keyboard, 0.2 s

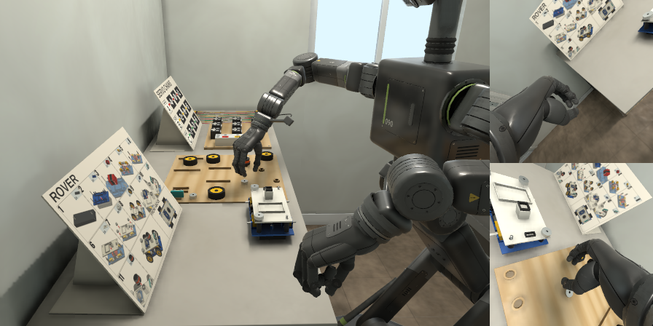R 13 466 1090, 0 100 0, -76 0 -64, 36, tips 15 21 124, 24 72 125, 6 72 125, -10 40 66, -21 39 59. L 124 399 462, 0 100 0, 97 0 -23, 5, tips 15 -37 124, 24 -56 125, 6 -57 125, -10 -40 66, -22 -39 60. Base. Camera 551, 0 38 93, 100 0 0

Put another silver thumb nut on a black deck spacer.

R> a6 f15 w30 q8 L> s1
